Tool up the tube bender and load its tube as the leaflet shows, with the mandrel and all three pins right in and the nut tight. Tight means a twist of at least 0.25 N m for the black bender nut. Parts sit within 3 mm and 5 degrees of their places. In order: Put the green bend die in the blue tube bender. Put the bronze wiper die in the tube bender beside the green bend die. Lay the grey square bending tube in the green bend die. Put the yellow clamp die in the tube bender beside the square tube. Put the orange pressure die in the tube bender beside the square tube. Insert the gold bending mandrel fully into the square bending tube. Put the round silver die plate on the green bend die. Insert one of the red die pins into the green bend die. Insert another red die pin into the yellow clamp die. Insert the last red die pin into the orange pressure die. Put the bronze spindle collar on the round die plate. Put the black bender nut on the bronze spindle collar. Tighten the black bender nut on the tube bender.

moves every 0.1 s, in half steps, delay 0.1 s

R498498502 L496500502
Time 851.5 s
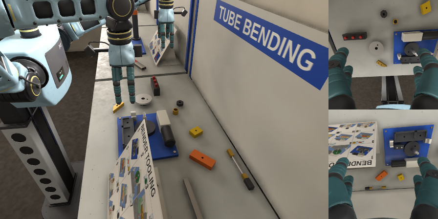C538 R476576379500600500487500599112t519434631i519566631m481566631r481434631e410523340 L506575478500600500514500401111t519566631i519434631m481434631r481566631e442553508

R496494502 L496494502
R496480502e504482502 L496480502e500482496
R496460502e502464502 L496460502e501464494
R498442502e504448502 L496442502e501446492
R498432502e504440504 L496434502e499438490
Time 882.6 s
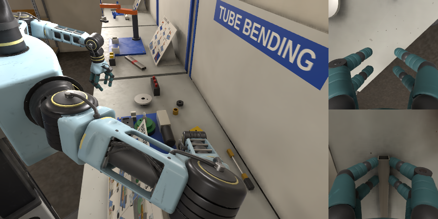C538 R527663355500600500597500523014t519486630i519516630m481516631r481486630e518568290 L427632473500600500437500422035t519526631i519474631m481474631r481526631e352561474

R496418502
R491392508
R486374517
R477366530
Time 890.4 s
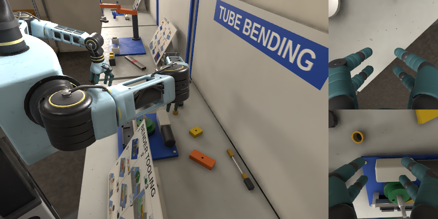C538 R514641444499600498511498401061t519461631i519538631m481538631r481462631e509568371 L427632473500600500437500422035t519526631i519474631m481474631r481526631e352561474

R591498449503606497500
R591500443501604498500t500495500i500505500m500505500r500494500
R590508440501604498500t500496500i500505500m500505500
R588522441501602498500e524504463
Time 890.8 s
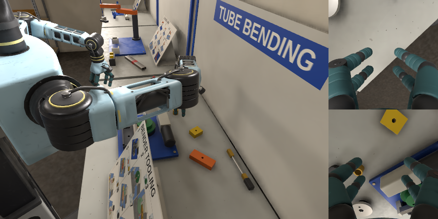C538 R528641437499600499456499410071t519456631i519543631m481543631r481457631e515568365 L427632473500600500437500422035t519526631i519474631m481474631r481526631e352561474

R575546449501586498500
R558564460501566498500
R535564475500542500500
R517552486
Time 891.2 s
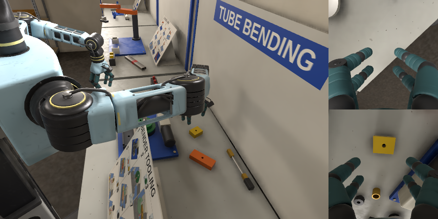C538 R539646430500600500423500436076t519454631i519546631m481546631r481455631e518570360 L427632473500600500437500422035t519526631i519474631m481474631r481526631e352561474

R506532492
hold
R498504496501500498500
hold
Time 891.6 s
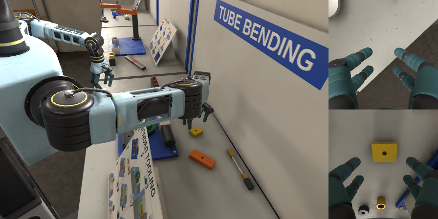C538 R541653429499600500417499444076t519454631i519546631m481546631r481455631e517573360 L427632473500600500437500422035t519526631i519474631m481474631r481526631e352561474

R500498497
hold
R500500497
R498508496
R497520495
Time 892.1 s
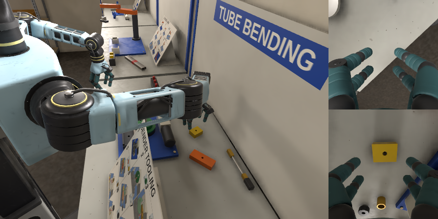C538 R541653429500600500417500444076t519454631i519546631m481546631r481455631e517573360 L427632473500600500437500422035t519526631i519474631m481474631r481526631e352561474

R497540495500498500500
R495554493
R497552495
R498538496t500507500i500493500m500495500r500506500
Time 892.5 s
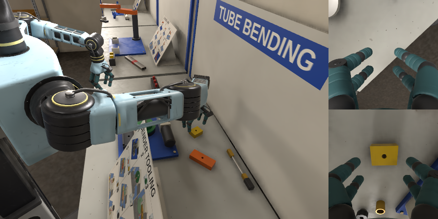C538 R541658428500600500418500443076t519454631i519546631m481546631r481455631e516576361 L427632473500600500437500422035t519526631i519474631m481474631r481526631e352561474

R498522496t500513500i500487500m500489500r500512500
R498510496t500513500i500487500m500489500r500512500
R498504496t500512500i500488500m500489500r500512500
Rt500512500i500488500m500488500r500512500
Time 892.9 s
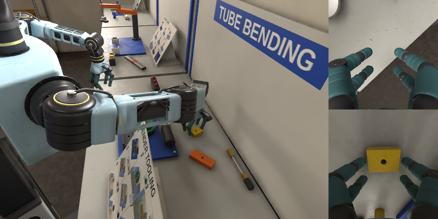C538 R541663428500600500418500443055t519465631i519536631m481538631r481464631e514579362 L427632473500600500437500422035t519526631i519474631m481474631r481526631e352561474

Rt500499500i500499500m500488500r500512500
Ri500501500m500487500r500513500
Rm500487500r500512500
Rt500506499i500492499m500494498r500506498
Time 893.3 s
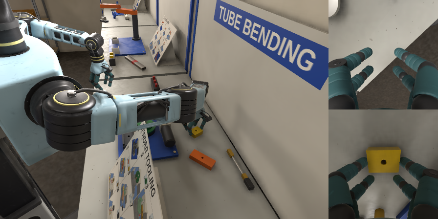C538 R541663428500600500418500443050t519468631i519534631m481526632r481475631e514579362 L427632473500600500437500422035t519526631i519474631m481474631r481526631e352561474

Rt500518496i500475494m500482492r500518492
Rt500527492i500462486m500472484r500528484
Rt500528490i500459483m500472483r500528483
Rt500529490i500458482m500481488r500519488
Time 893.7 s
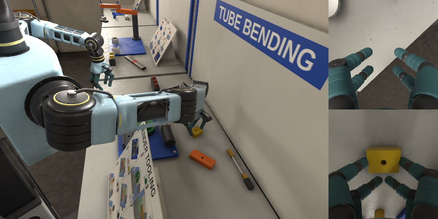C538 R541664428500600500418500443046t519470631i519532631m481507626r481495626e514579362 L427632473500600500437500422035t519526631i519474631m481474631r481526631e352561474

Rm500481489r500518489
Rt500528491
hold
hold
R497498497
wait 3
R498488496
R497474497
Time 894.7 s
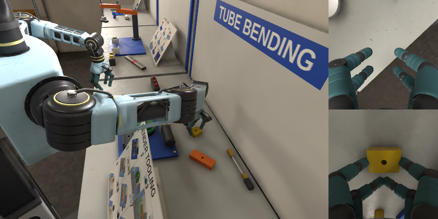C538 R541664428500600500418500443045t519471630i519532631m481506625r481495625e514579362 L427632473500600500437500422035t519526631i519474631m481474631r481526631e352561474

R498448499501498498500
R493424502500496500500
R480400514500492500500
R461392530500486500500
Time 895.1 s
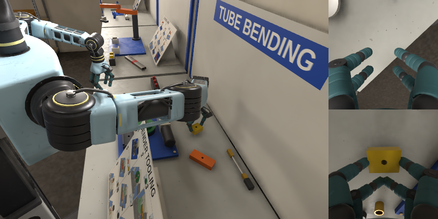C538 R540656429500600500418500442045t519471630i519532631m481506625r481495625e516576360 L427632473500600500437500422035t519526631i519474631m481474631r481526631e352561474

R436404553500474500500
R415426575500466500500
R395454592500458500500
R385474601500454500500
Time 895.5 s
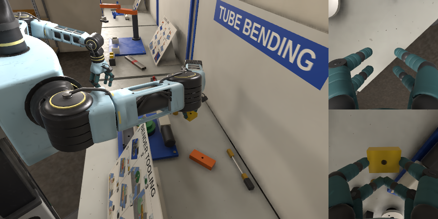C538 R531643437500600501427500432045t519471630i519532631m481506625r481495625e516569363 L427632473500600500437500422035t519526631i519474631m481474631r481526631e352561474

R374488598500450500500
R367494589500446500500
R355496565500442500500
R347498538500440500500
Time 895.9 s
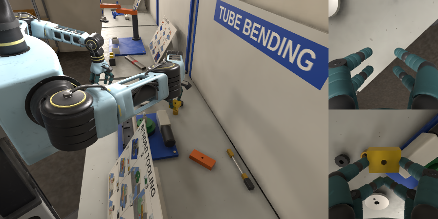C538 R512641453500600500448500415045t519471630i519532631m481506625r481495625e504569377 L427632473500600500437500422035t519526631i519474631m481474631r481526631e352561474

R344498501503440500500
R347496467503440500500
R356496435502442501500
R362496412500446500500e536472473
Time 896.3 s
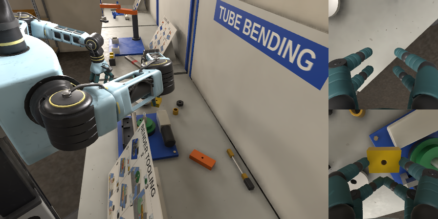C538 R488641454500600501477501403045t519471630i519532631m481506625r481495625e499569380 L427632473500600500437500422035t519526631i519474631m481474631r481526631e352561474

R369498398499448502500
R375498391499450502500
R385506397499456502500
R402512408499462502500
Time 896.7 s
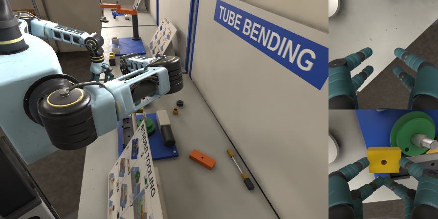C538 R470641442500600501502501400045t519471630i519532631m481506625r481495625e505565376 L427632473500600500437500422035t519526631i519474631m481474631r481526631e352560475

R432520434499474502500
R461524459497484503500
R483518480
hold
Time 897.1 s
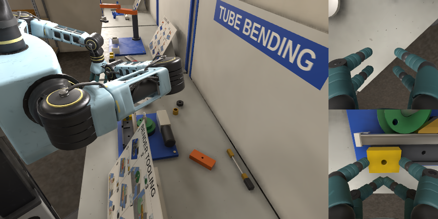C538 R457644431500600501520501402045t519471630i519532631m481506625r481495625e505565375 L427632473500600500437500422035t519526631i519474631m481474631r481526631e352560475

hold
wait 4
R501498498501500498500
R503498497
hold
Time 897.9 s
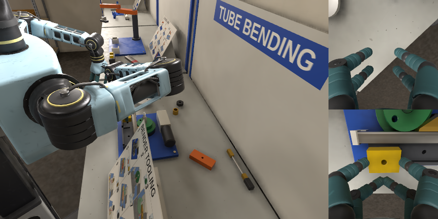C538 R457645430499600500520500402045t519471630i519532631m481506625r481495625e505566375 L427632473500600500437500422035t519526631i519474631m481474631r481526631e352560475

hold
hold
hold
R500502500498502499500
R499506502497502497500
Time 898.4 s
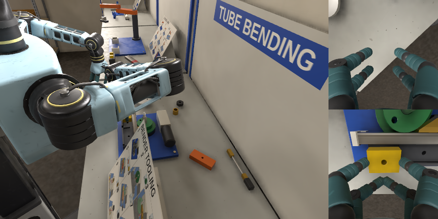C538 R457645430499600501521501402045t519471630i519532631m481506625r481495625e505566375 L427632473500600500437500422035t519526631i519474631m481474631r481526631e352560475

R497510500
R498512499
R500512497
R500514497
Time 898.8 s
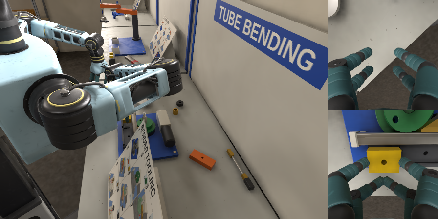C538 R457647431500600499520499402045t519471630i519532631m481506625r481495625e504567376 L427632473500600500437500422035t519526631i519474631m481474631r481526631e352560475

R500512497501500498500
R500514497
R500512497
R500514497
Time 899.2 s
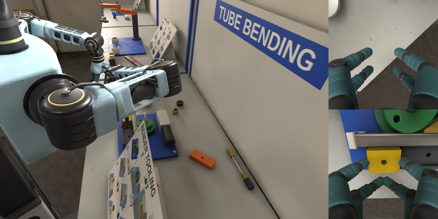C538 R457650431500600499520499402045t519471630i519532631m481506625r481495625e504568377 L427632473500600500437500422035t519526631i519474631m481474631r481526631e352560475

R500512497
R500512497
R500508497
hold
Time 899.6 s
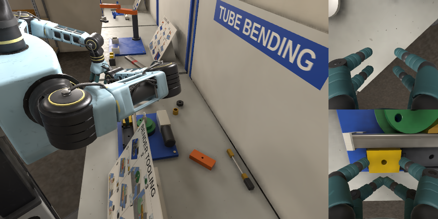C538 R457652431501600499520499402045t519471630i519532631m481506625r481495625e503569377 L427632473500600500437500422035t519526631i519474631m481474631r481526631e352560475

hold
Rt500522494i500465487m500485491r500515491
R500500497t500509498i500486497m500494497r500506497
R500490497t500499500i500501500m500501500r500499500
R500476497t500497500i500503500m500503500r500497500
R504450495500504500500t500495500i500504500m500504500r500496500
R512424495500508500500t500498500i500501500m500508502r500492502
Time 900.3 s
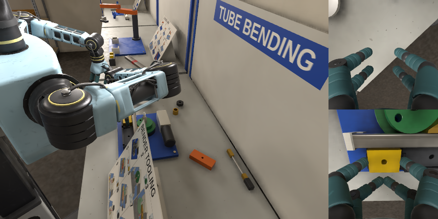C538 R457652431501600499520499402049t519469630i519534631m481507626r481494626e503569377 L427632473500600500437500422035t519526631i519474631m481474631r481526631e352560475

R538408493500526500500t500493500i500506500m500520504r500479504
R570406492500546500500i500505500m500521504r500478504
R608428487500570500500t500489501i500511500m500526503r500474503
R635454484500588500500t500498501i500503500m500514502r500485502
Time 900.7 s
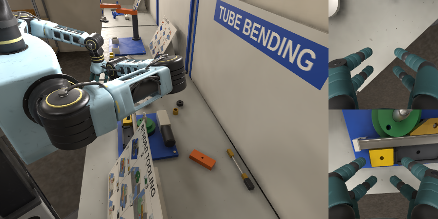C538 R460641430501600500513500401059t519464630i519538631m481520629r481481629e508562373 L427632473500600500437500422035t519526631i519474631m481474631r481526631e352560475

R652478479500598500500t500494500i500507500m500516501r500484501
R657490476500604500500i500502500m500510500e551488425
R657496471500606500500t500492500i500506500m500511500r500489500e545490425
R653498462500606500500t500495500i500504500
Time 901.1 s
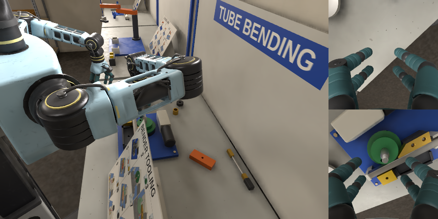C538 R480634428500600500468500405073t519456631i519545631m481541631r481459631e517559362 L427632473500600500437500422035t519526631i519474631m481474631r481526631e352560475

R648498453500606500500t500493500i500507500m500508500r500492500
R644498442501606498500t500495500i500506500m500507500r500494500
R639498429501606498500t500494500i500507500m500508500r500493500
R634500417498606499500t500495500i500506500m500506500r500494500
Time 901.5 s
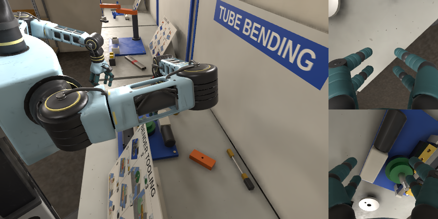C538 R506634422499600500418500443089t519447631i519552631m481552631r481448631e523558349 L427632473500600500437500422035t519526631i519474631m481474631r481526631e352561474

R626500405498606499500t500494500i500506500m500506500r500493500
R622502397498606499500t500494500i500506500m500506500r500494500
R616506391500606500500t500494500i500506500m500506500r500494500
R612516390500602500500t500495500i500506500m500506500r500494500e506504410
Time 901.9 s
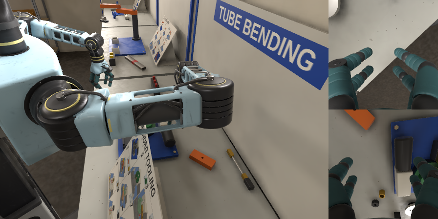C538 R527634408500600500400500497104t519440631i519560631m481559631r481441631e527558334 L427632473500600500437500422035t519526631i519474631m481474631r481526631e352561474

R601540400500592500500t500496500m500505500r500495500e501510428
R585566412498578499500i500503500
R560586438498556499500
R538592459498536499500
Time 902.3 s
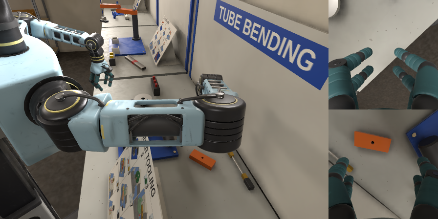C538 R543639393499600501412499547112t519434631i519566631m481566631r481434631e528560321 L427632473500600500437500422035t519526631i519474631m481474631r481526631e352561474

R518580479
R506558490
R500534497501502498500
hold
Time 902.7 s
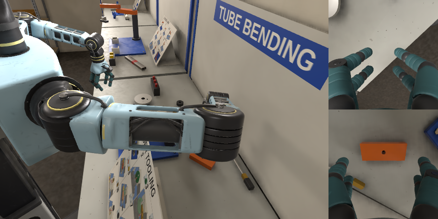C538 R548652388499600500420500560112t519434631i519566631m481566631r481434631e528565321 L427632473500600500437500422035t519526631i519474631m481474631r481526631e352561474

hold
hold
hold
hold
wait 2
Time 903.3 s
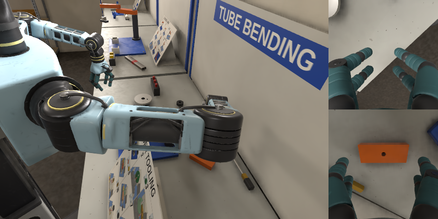C538 R548654388500600500420500561112t519434631i519566631m481566631r481434631e528566321 L427632473500600500437500422035t519526631i519474631m481474631r481526631e352561474

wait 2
R497508500
R497520500
R497538500
R497550500500502500500
R496548499
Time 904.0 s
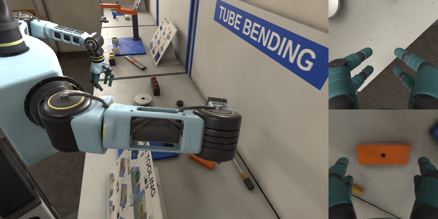C538 R548657388500600500420500561112t519434631i519566631m481566631r481434631e528567322 L427632473500600500437500422035t519526631i519474631m481474631r481526631e352561474

R498536499t500506500i500494500m500494500r500506500
R498522499t500512500i500488500m500488500r500512500
R498512499t500511500
Rt500511499i500490499m500490499r500510499
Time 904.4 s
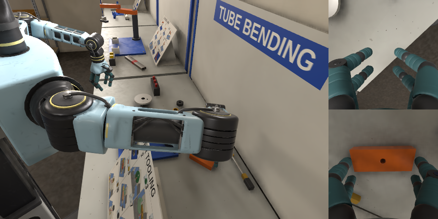C538 R548663388500600500421500561101t519442631i519559632m481559632r481442632e527570324 L427632473500600500437500422035t519526631i519474631m481474631r481526631e352561474

Rt500498500i500502499m500490499r500510499
Rm500489500r500511500
Ri500502501m500488500r500512500
Rm500488500r500512500
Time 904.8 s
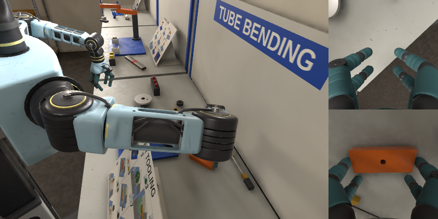C538 R548664388500600500421500561103t519440631i519559630m481546631r481454631e527570325 L427632473500600500437500422035t519526631i519474631m481474631r481526631e352561474

Rm500489500r500512500
Rm500488500r500512500
Rm500488500r500512500
Rm500488500r500512500
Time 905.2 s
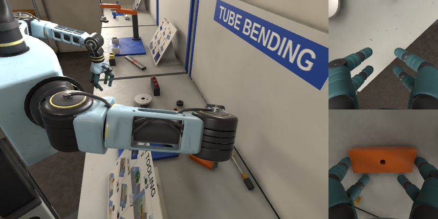C538 R548664388500600500421500561104t519440631i519560631m481533631r481468631e527570325 L427632473500600500437500422035t519526631i519474631m481474631r481526631e352561474

Rm500488500r500512500
Rm500487500r500513500
Rt500507502i500492502m500493498r500507498
Rt500520502i500473502m500481492r500519492
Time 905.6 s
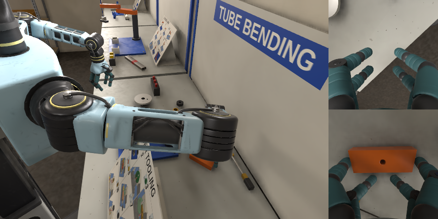C538 R548663388500600500421500561104t519440631i519560631m481520631r481480631e527570325 L427632473500600500437500422035t519526631i519474631m481474631r481526631e352561474

Rt500530501i500457499m500471484r500529484
Rt500532499i500454496m500472483r500528483
Ri500454496m500482489r500518489
hold
Rt500530500
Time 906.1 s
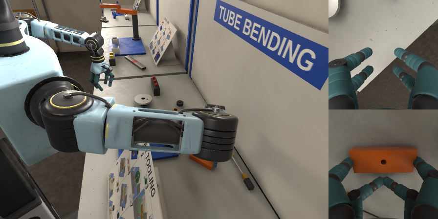C538 R548664388500600500421500561095t519445631i519556632m481505625r481495625e527570325 L427632473500600500437500422035t519526631i519474631m481474631r481526631e352561474

R498496499
R498488499
R497474497
R496446499498498499500
R489418501498492499500
R469392505500476500500
